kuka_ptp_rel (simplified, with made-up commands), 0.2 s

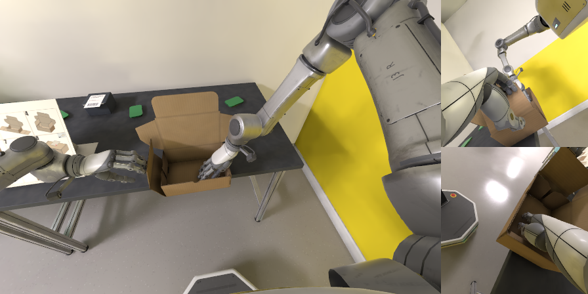R joints 107 38 -145 107 -22 7 108, 498 -99 875, 0 -30 -95, 3 95 -30, 39, tips 30 105 101, 29 155 105, 5 166 110, -19 157 105. L joints 23 69 -30 109 152 -57 -86, 475 210 974, -1 -71 -71, 1 71 -71, 64, tips 12 -11 134, 25 -91 135, 6 -91 135, -11 -92 131. Torso joints 755. Base. Camera 132 -11 1452, 66 -10 -74, -15 -99 0

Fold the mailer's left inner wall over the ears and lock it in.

R: GRIP(37.6)
L: PTP_REL {A1 -1.09, A2 -3.72, A3 2.21, A4 2.11, A5 -3.77, A6 1.88, A7 3.72}
